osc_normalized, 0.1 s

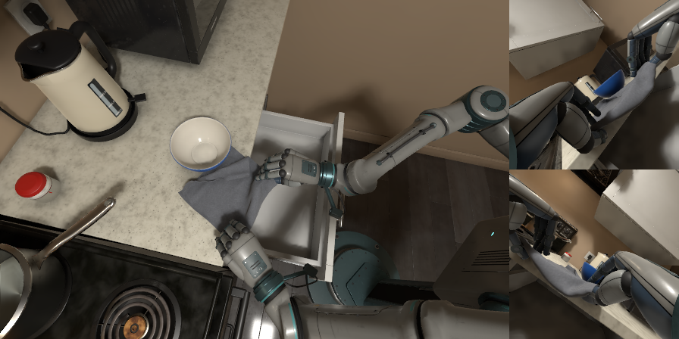R 588 266 939, 58 51 -64, 48 42 77, 0, tips 18 47 121, 21 61 122, 4 51 124, -13 50 120, -28 52 107. L 543 400 931, 70 -3 -71, -71 4 -70, 18, tips 15 -20 122, 21 -58 122, 4 -48 123, -12 -47 120, -28 -54 107. Camera 461 439 1480, 27 -29 -92, -66 -75 5

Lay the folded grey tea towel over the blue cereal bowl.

[0.000, 0.000, 0.000, 0.000, 0.000, 0.000, 1.00, 0.000, 0.000, 0.000, 0.000, 0.000, 0.000, 0.000, 0.000, 0.000, 0.000, 0.000, 0.000, 0.000, 0.000, 0.000, 0.000, 0.000, 0.000, 0.000, 0.000, 0.000, 0.65, 0.000, 0.000, 0.000, 0.000, 0.000, 0.000, 0.000, 0.000, 0.000, 0.000, 0.000, 0.000, 0.000, -0.013, 0.002]
